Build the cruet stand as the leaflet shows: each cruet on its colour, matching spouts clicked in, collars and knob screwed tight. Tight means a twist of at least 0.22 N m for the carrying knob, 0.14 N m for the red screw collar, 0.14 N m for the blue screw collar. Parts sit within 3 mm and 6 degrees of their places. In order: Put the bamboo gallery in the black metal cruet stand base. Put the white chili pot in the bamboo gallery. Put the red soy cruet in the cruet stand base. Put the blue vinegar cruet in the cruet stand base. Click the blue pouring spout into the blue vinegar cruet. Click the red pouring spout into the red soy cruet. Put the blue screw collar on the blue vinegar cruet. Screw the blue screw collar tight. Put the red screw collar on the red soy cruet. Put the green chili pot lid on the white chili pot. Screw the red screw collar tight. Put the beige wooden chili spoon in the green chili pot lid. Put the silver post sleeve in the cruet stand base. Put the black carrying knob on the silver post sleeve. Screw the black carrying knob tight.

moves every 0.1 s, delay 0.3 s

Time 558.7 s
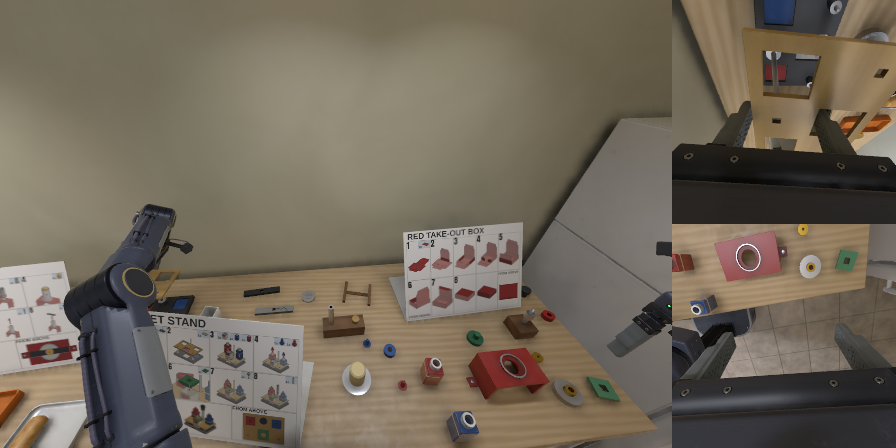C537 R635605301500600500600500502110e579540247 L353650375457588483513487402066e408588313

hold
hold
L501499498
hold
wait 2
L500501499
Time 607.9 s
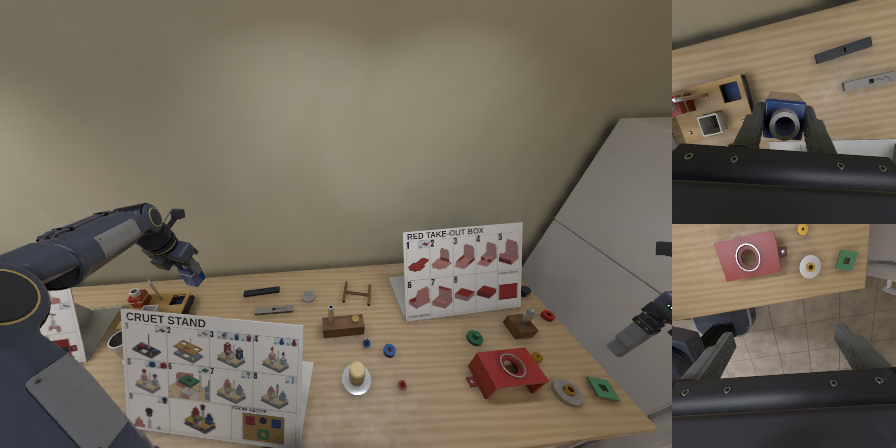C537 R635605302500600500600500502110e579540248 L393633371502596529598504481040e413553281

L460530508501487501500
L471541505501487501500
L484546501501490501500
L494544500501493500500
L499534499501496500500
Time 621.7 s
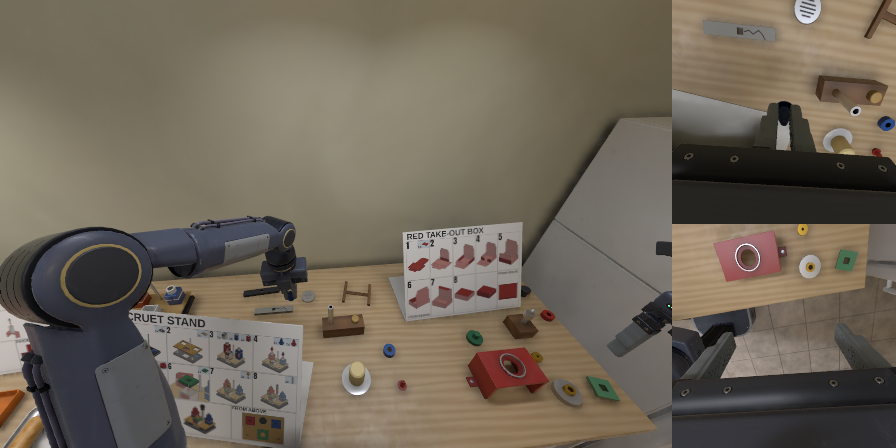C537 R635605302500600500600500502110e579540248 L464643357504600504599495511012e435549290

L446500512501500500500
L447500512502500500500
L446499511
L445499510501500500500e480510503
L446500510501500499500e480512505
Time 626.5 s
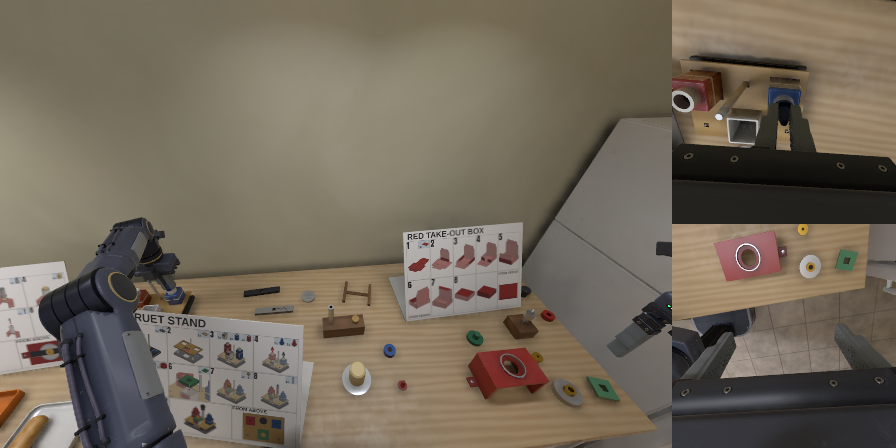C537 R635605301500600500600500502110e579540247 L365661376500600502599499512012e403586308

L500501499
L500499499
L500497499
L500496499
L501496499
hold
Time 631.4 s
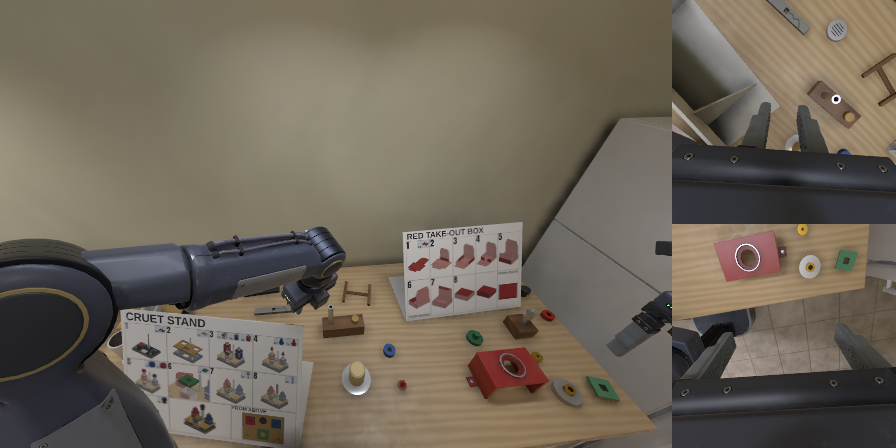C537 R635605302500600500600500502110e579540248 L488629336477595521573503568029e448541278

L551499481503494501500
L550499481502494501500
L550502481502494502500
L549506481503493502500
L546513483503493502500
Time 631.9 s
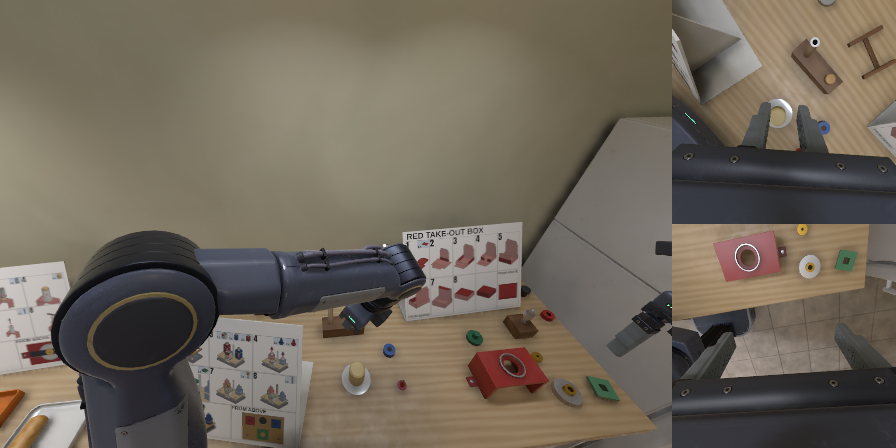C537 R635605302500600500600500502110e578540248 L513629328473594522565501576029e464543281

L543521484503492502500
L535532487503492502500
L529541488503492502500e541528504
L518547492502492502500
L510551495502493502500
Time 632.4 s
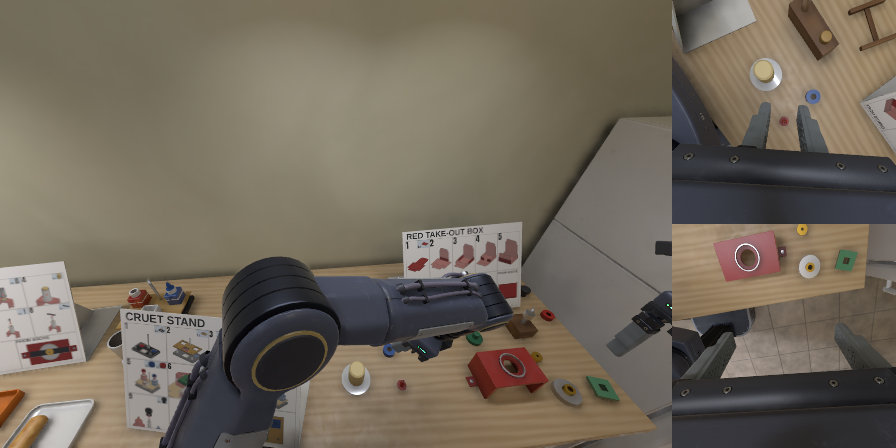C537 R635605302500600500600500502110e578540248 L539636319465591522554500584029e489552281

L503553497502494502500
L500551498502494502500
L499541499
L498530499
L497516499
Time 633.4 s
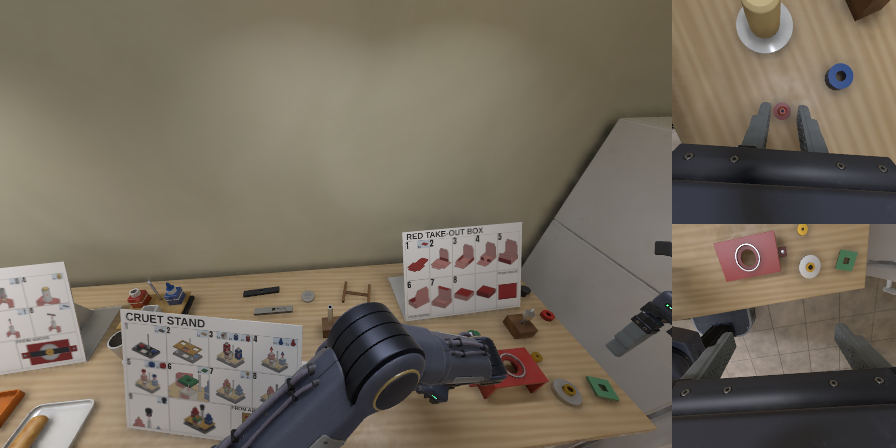C537 R635606302500600500600500502110e578540248 L546675316457588520540499592029e513575285

L496518499499500499500
L497520500e503511508
L498516500
L499509499
hold
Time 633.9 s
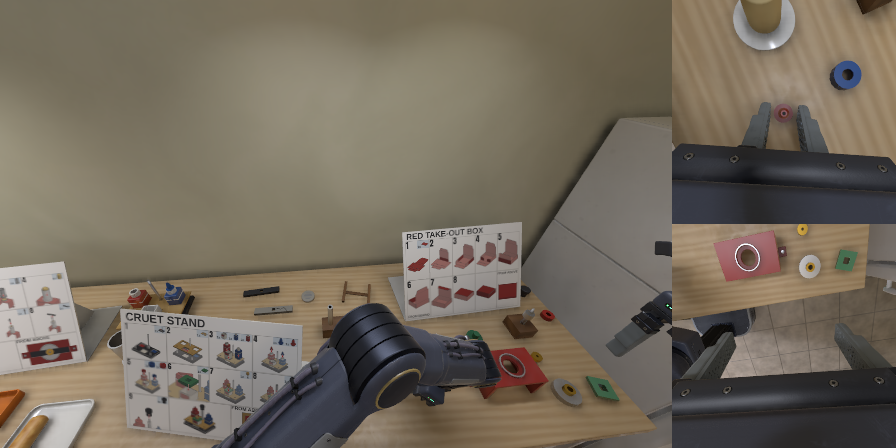C537 R635606302500600500600500502110e578540248 L546680316457588519540500592029e514577286

hold
L499499499500500500471
hold
hold
hold
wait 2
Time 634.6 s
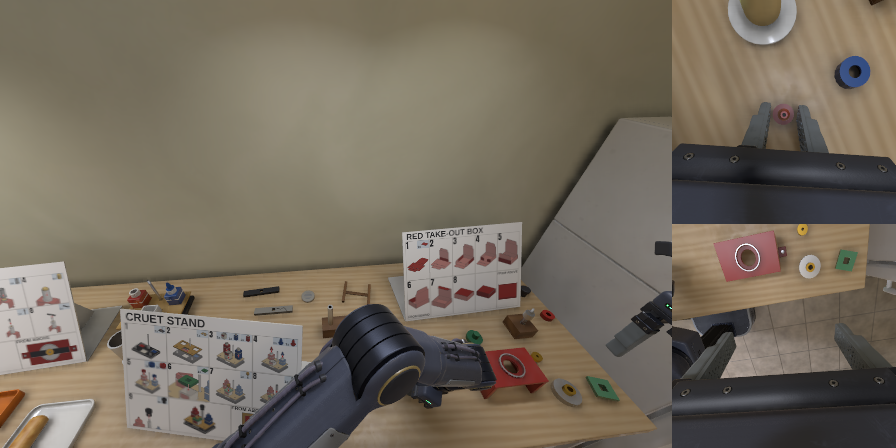C537 R635606302500600500600500502110e578540248 L545683316457588519540500592029e515579287

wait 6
L498500499
hold
hold
L498500499
hold
L498498499
L499490499
L499478499
L499465499
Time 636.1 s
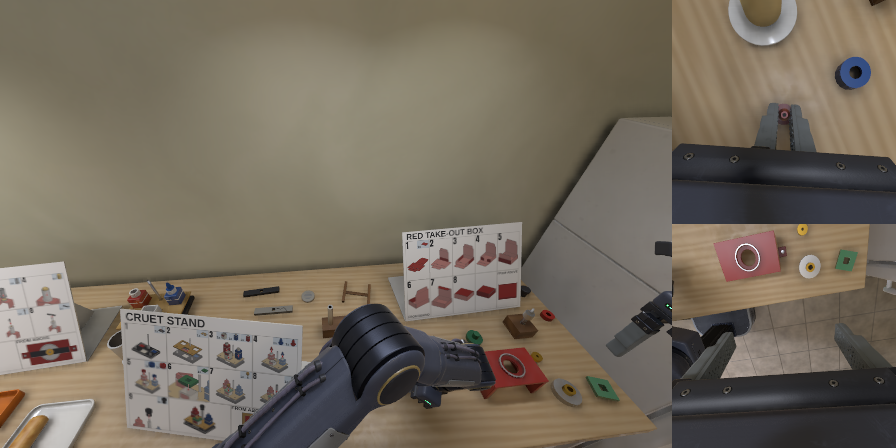C537 R635606302500600500600500502110e578540248 L545683316457588519540500592012e515579287

L499457500
L500461500
L500471499
L499484498
hold
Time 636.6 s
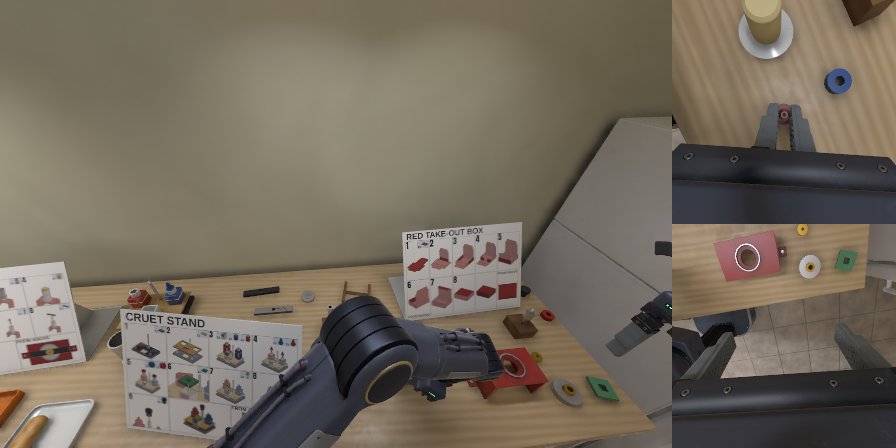C537 R635606302500600500600500502110e578540248 L545670316458589519540500592012e510571285

hold
hold
L499488499
L498474500501501500500
L496459501501502499500e484482497
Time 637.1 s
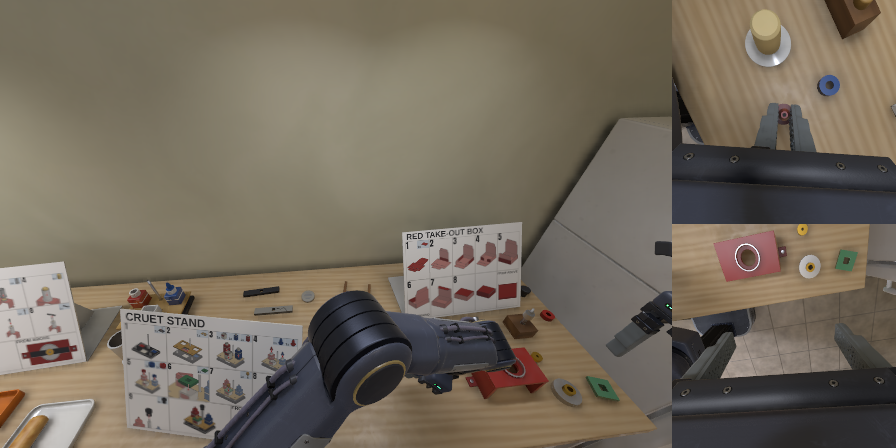C537 R635606302500600500600500502110e578540248 L545662316457588519540500592012e508568284

L492450502501503499500e478478496
L484448505500503499500
L475451508501504500500
L466460512501504500500
L459469515501504500500
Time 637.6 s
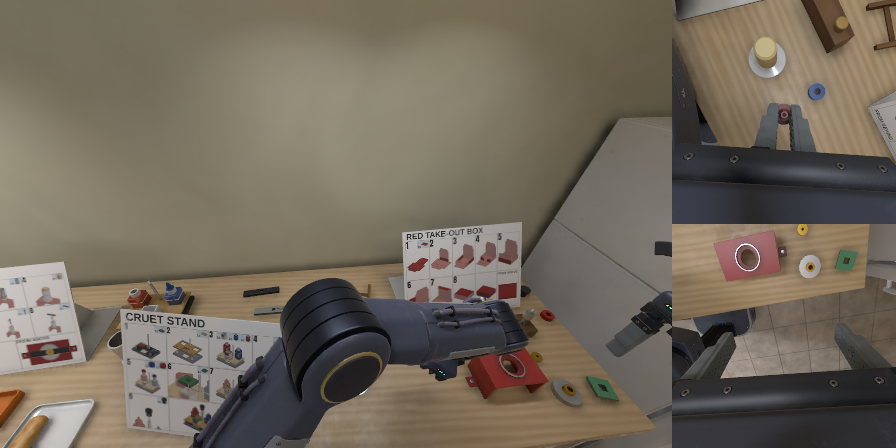C537 R635606302500600500600500502110e578540248 L543644317459589521543498590012e501560282

L452479519500504500500
L449489519500503500500
L448495519501503500500
L447498519501503500500
L447499518501503499500
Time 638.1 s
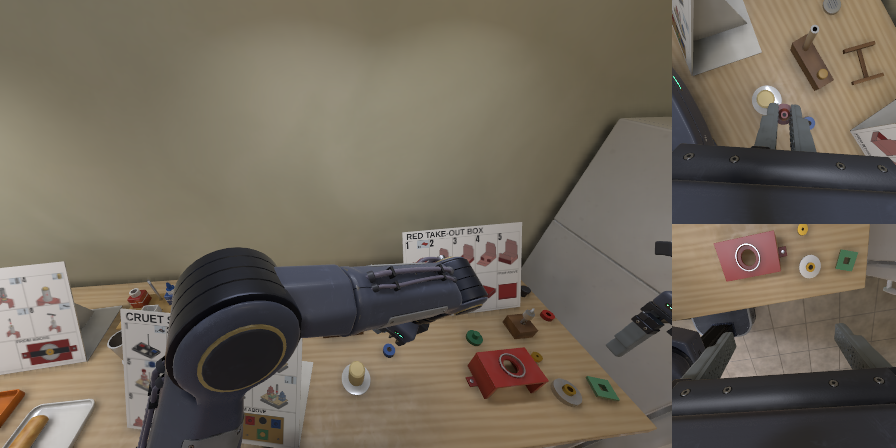C537 R635605302500600500600500502110e578540248 L522627326462589525550497587012e481547279

L447500519501503499500
L446500519
L447500518500502500500
L446499518500503500500
L446499518501503500500
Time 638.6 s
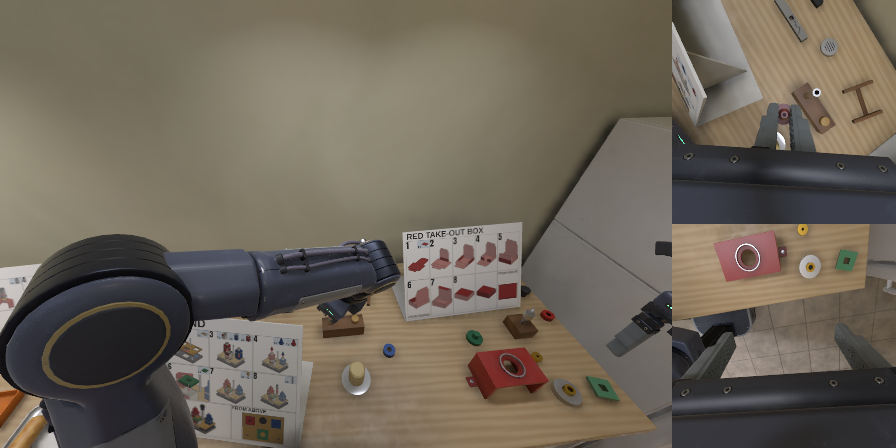C537 R635605302500600500600500502110e579540248 L494626336464589529555495583012e460541277

L447499518501503499500
L448499518501503499500
L448499518501503500500
L447500517501503500500
L446500515501503500500
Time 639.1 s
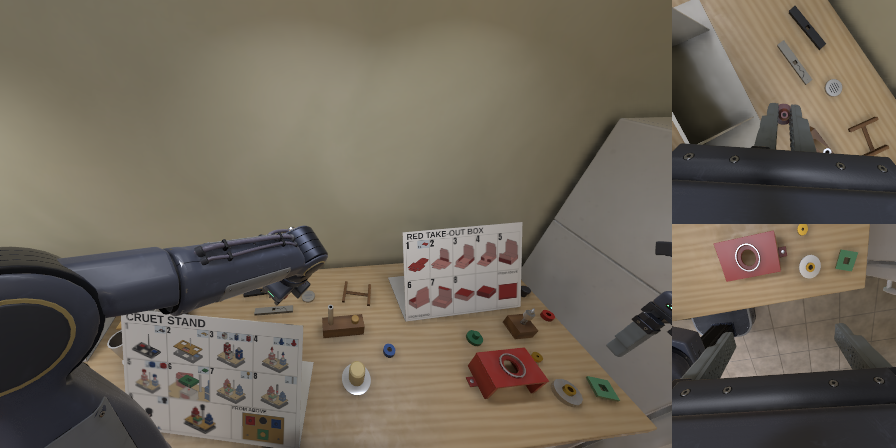C537 R635605302500600500600500502110e579540248 L465626347467589531559494580012e444540273

L446499514501503499500
L447499513501503499500
L446500513500503500500
L446500512500503500500
L445500511501503499500
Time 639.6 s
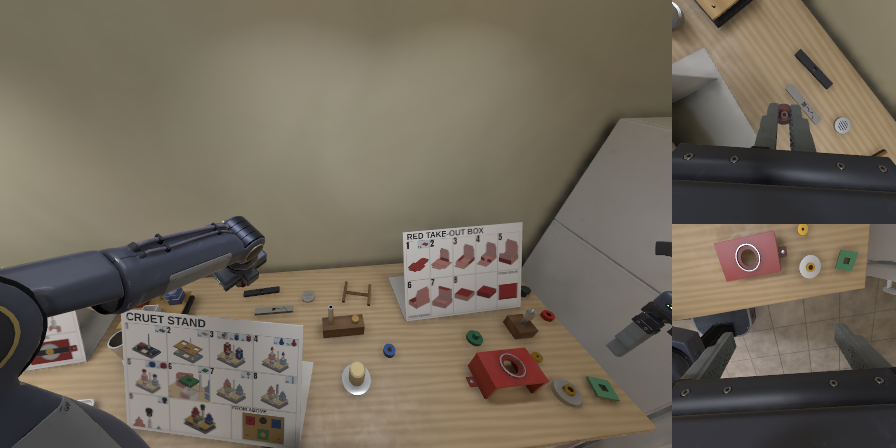C537 R635605302500600500600500502110e579540248 L436626356470589534564493577012e433541269

L446499509501503499500
L445499508501503500500
L445499507501503500500
L444499508501503500500
L446499508501503500500
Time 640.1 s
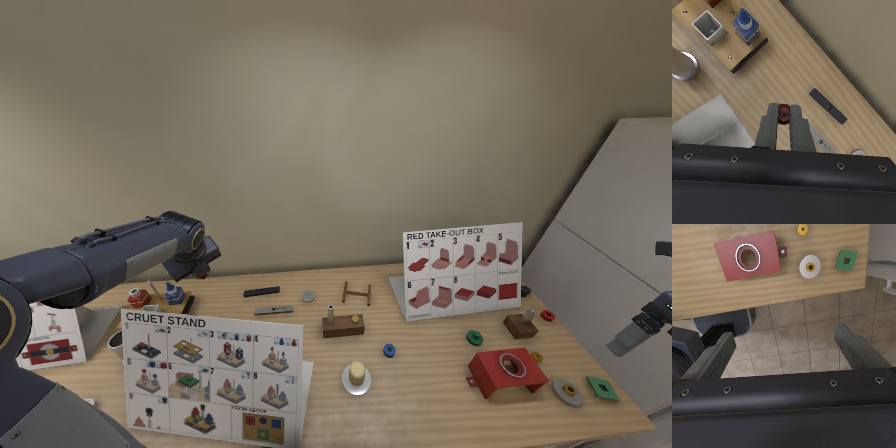C537 R635605302500600500600500502110e579540248 L404627362473589536568491573012e426543270

L446500508501503500500
L445500508500503499500
L444499509500503499500
L445500509501503500500
L447502508501503500500
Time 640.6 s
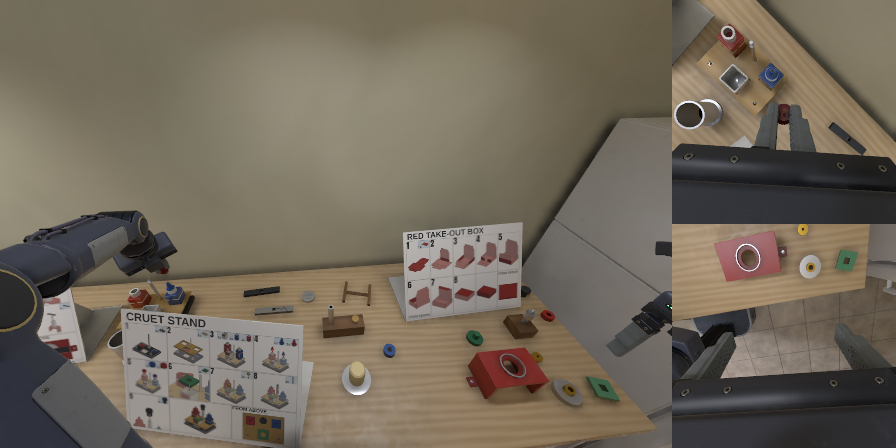C537 R635605302500600500600500502110e579540248 L377627367476589538572490569012e421547276

L448509508501504500500
L451518508501504500500
L462531506501504500500
L472542504501504499500
L484547502501503499500
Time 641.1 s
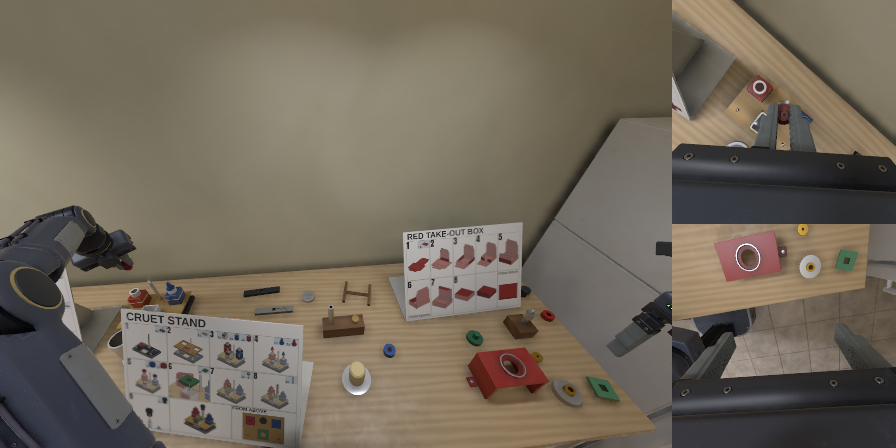C537 R636605302500600500600500502110e579540248 L345631372480589540576489564012e405563289

L494546501501502500500
L499534500
L501521499
L501509498
hold
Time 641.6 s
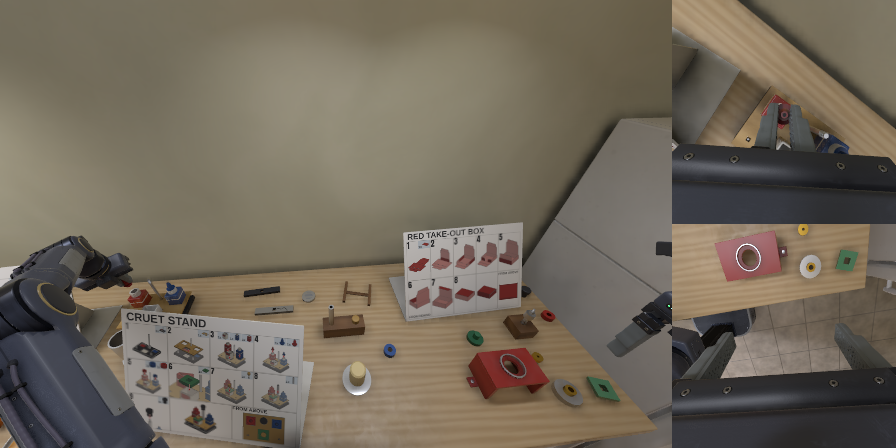C537 R636605302500600500600500502110e579540248 L337653373483589542579487560012e397575293

hold
hold
hold
L501499499
L502499499
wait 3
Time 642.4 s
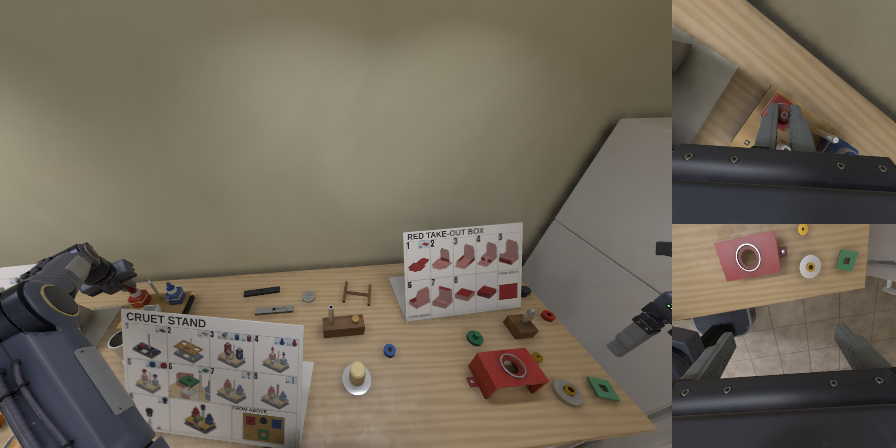C537 R636605302500600500600500502110e579540248 L337657373483589542579487560012e396577294

L500500500501501499500
L500501500501502499500
L500503500501502500500
L500502500
L500501499
L499500498
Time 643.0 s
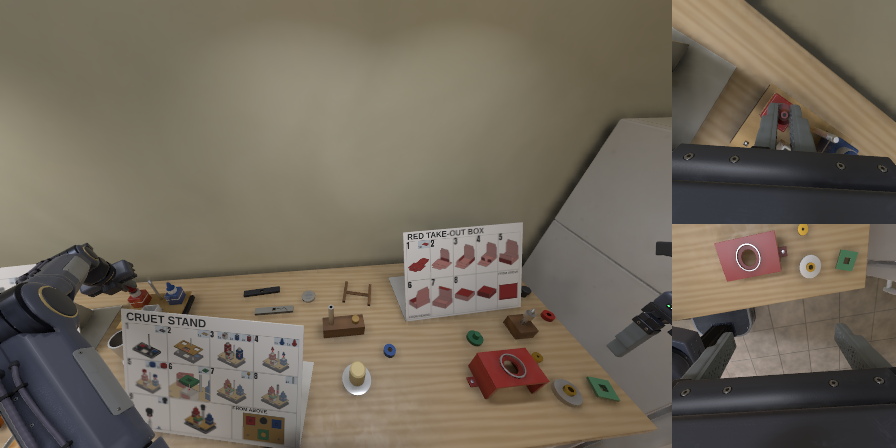C537 R636605302500600500600500502110e579540248 L337657374484589543580486558012e395577293

L498500498
L497500498
hold
L500501499500500501500
L503503500497500506500
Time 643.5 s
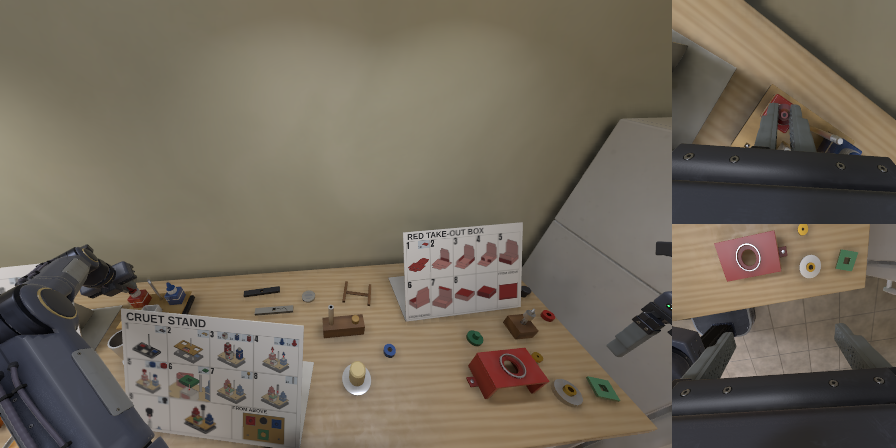C537 R636605302500600500600500502110e579540248 L336658373484589543581486558012e394578293

L504502500496500511500
L504500500497500509500
hold
hold
hold
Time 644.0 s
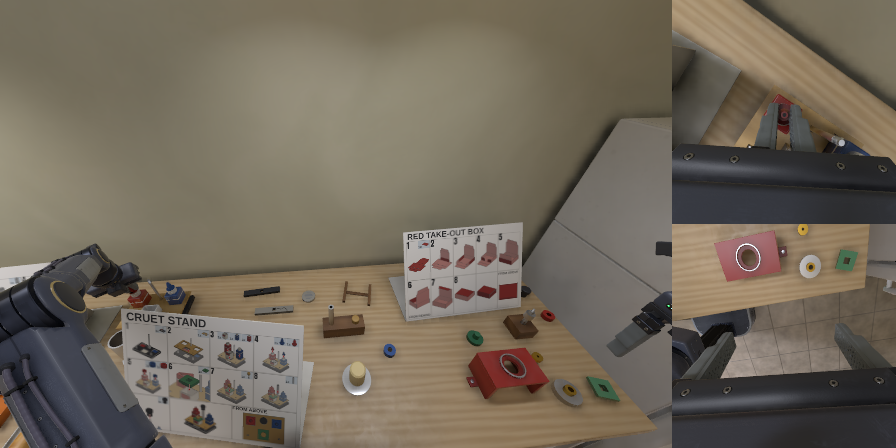C537 R635605302500600500600500502110e579540248 L337659374475588540582496558012e397576295

L500501499
L500503499
L500505499
L500507499
hold
L500506499
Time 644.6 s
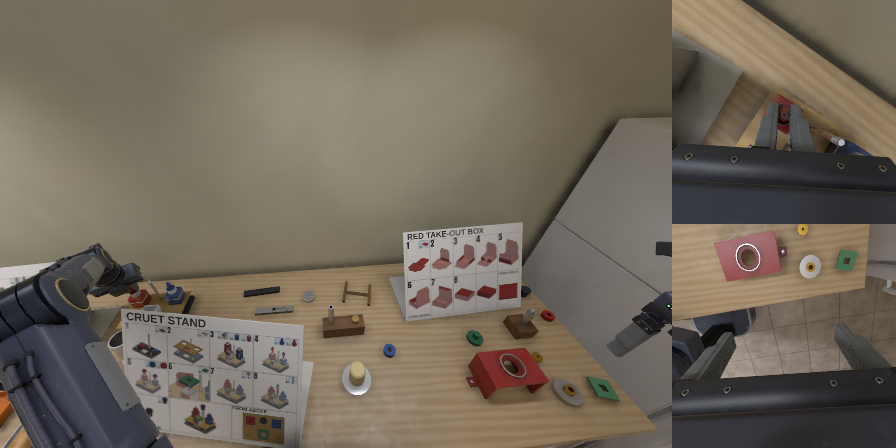C537 R635605302500600500600500502110e579540248 L337660374474588540582498558012e398576296

L500503499
L500501499
L500499499
L500497499
hold
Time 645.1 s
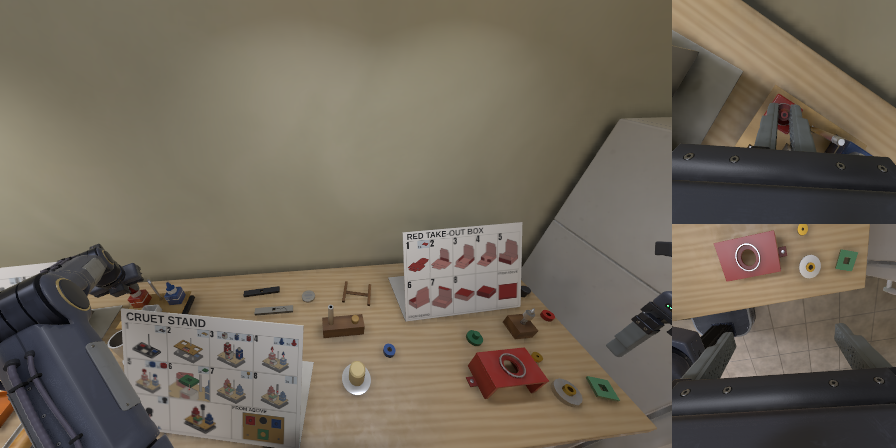C537 R635605302500600500600500502110e579540248 L337660374474588540582498558012e398576296

hold
hold
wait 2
L500500499
hold
L500501499
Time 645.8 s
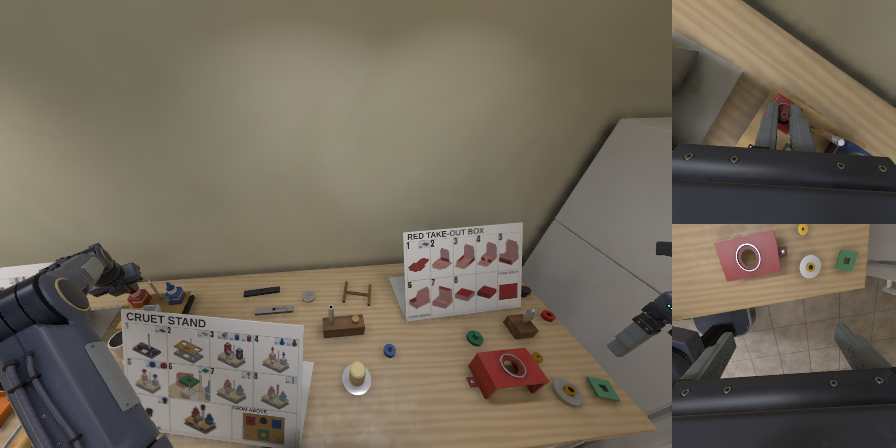C537 R636605302500600500600500502110e579540248 L337659374474588539582498558012e399576296

hold
hold
L500501499500500500515
hold
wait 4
L501492499
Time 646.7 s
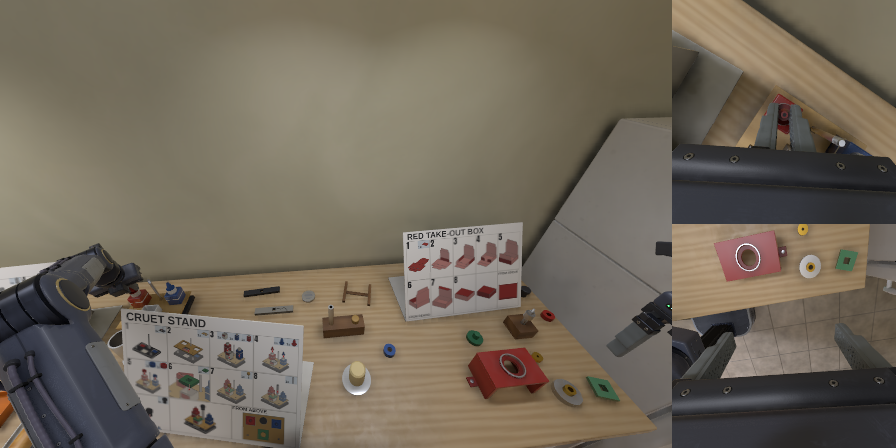C537 R635605302500600500600500502110e579540248 L337660374474588540582498558023e398576296

L501480499
L502466499
L505454498498500499500
L513449497497500498500
L523451495497500498500
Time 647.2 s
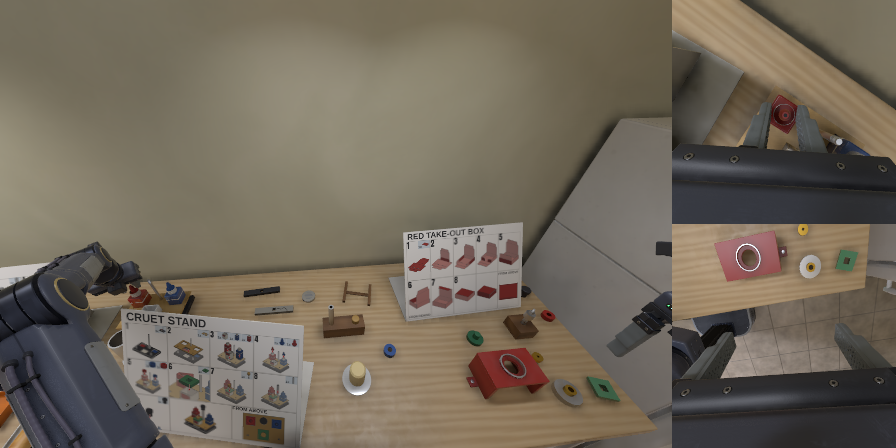C537 R636605302500600500600500502110e579540247 L337657374474588540582498558027e399575295

L535460492497500498524
L546473490497500498500e520472483
L552485489497500498500
L556493489497500498500
L557498490497500498500
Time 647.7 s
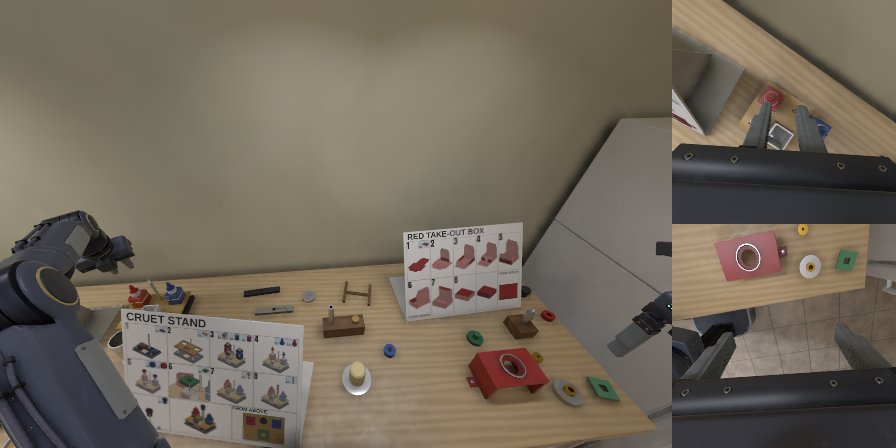C537 R636605302500600500600500502110e579540248 L346633372477590536581498558027e407563290

L556500489497499498500
L555501489498499498500
L554501490498500498500
L555500490497501498500
L557500490497500498500
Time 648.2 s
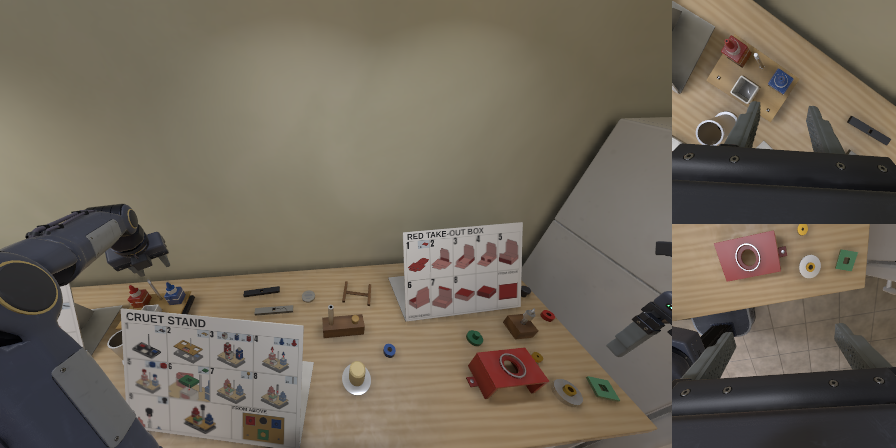C537 R635605302500600500600500502110e579540248 L376629367479593531581499559051e418550281

L557500490497500498500
L556499490497500498500
L555499489498500498500
L555500489498500498500
L554500489497500498500
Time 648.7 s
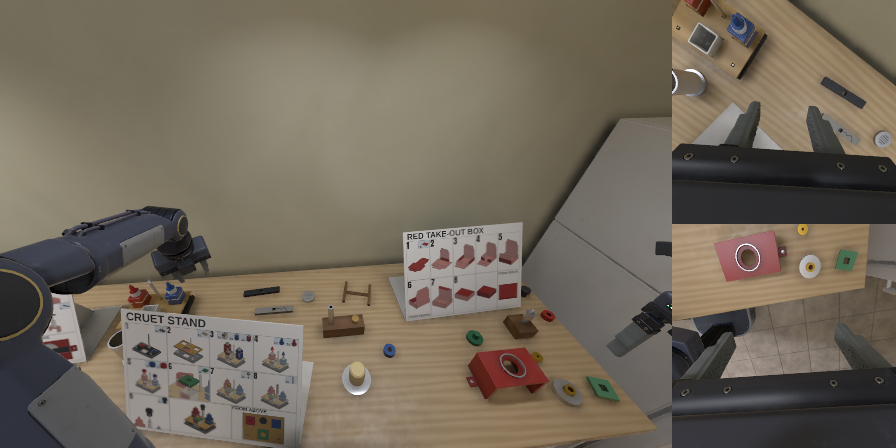C537 R635605302500600500600500502110e579540248 L406629362482595527581499559051e426545275

L555500489497500498500
L555500489497500498500
L555500489498500498500
L555500489498500497500
L554500489497500498500
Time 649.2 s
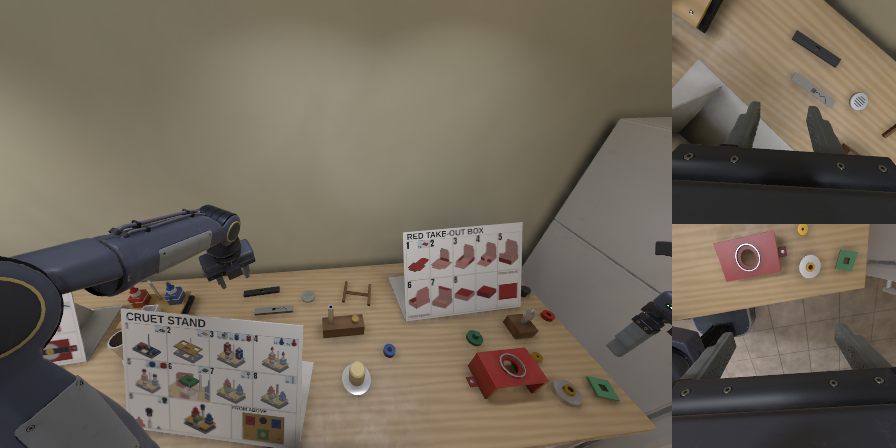C537 R635605302500600500600500502110e579540248 L437629357485596522581499559051e431542274

L554499490497500498500
L554499489498500498500
L553500488498500498500
L555500488498500498500
L553500490498500498500
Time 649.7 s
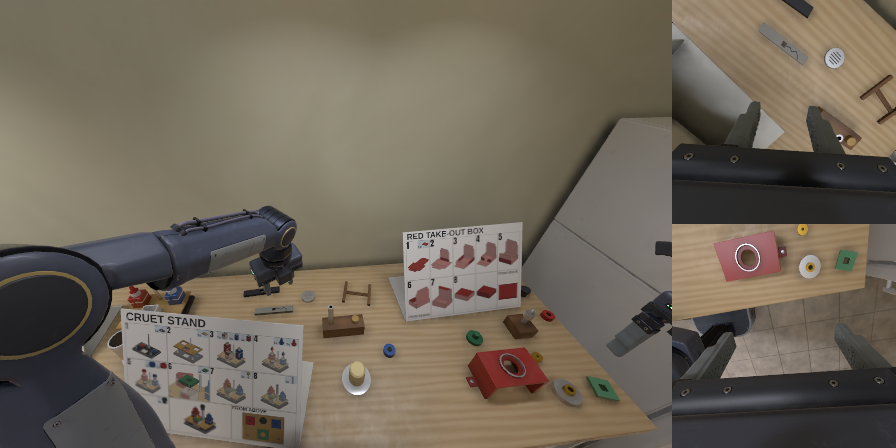C537 R635605302500600500600500502110e579540248 L470629352488598517581499559051e442542279

L554500490498500498500
L554500489497500498500
L555500489497501497500
L554502490
L553507490498500498500
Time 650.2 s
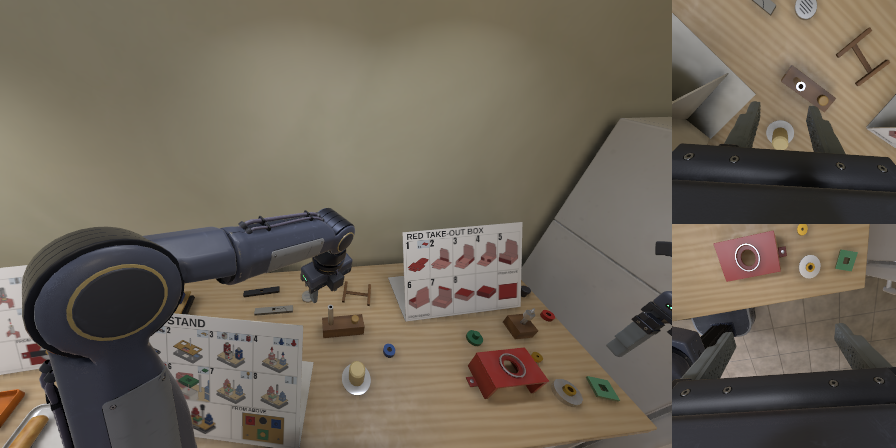C537 R635605302500600500600500502110e579540248 L500630347491599513580499560051e457545286

L549514490497500498500e531516515
L547523489497500497500
L539533491497500497500
L530542492497500497500
L519548495498500497500
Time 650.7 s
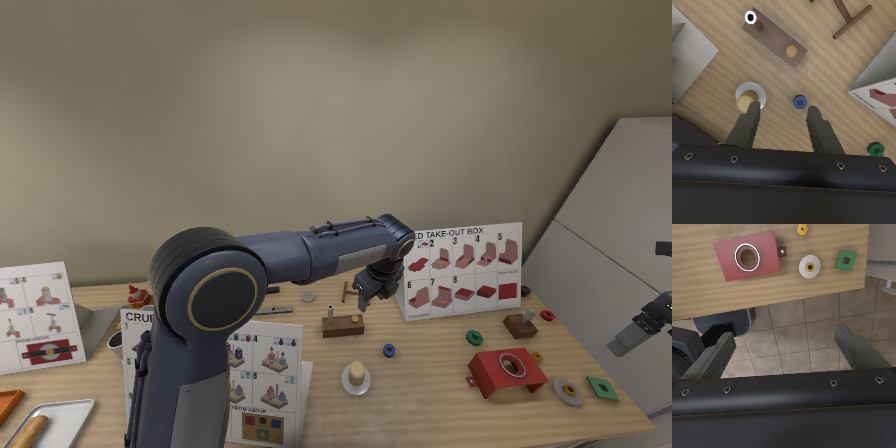C537 R635605302500600500600500502110e578540248 L529634342494600508581500559051e475552293

L510552497498500497500
L504554498497500498500
L501555497498500498500
L499548497499500498500
L498536499
